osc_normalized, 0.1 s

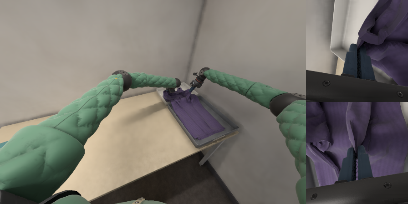R 1007 -244 146, 10 32 -94, 60 -78 -20, 5. L 1072 -20 92, 58 31 -75, -66 -36 -66, 3. Base. Camera 153 7 715, 74 10 -66, 13 -99 0

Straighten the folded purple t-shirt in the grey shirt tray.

[0.009, -0.030, -0.019, -0.031, -0.015, 0.003, 0.87, 0.000, 0.000, 0.000, 0.000, 0.000, 0.000, 0.98, 0.000, 0.000, 0.000]
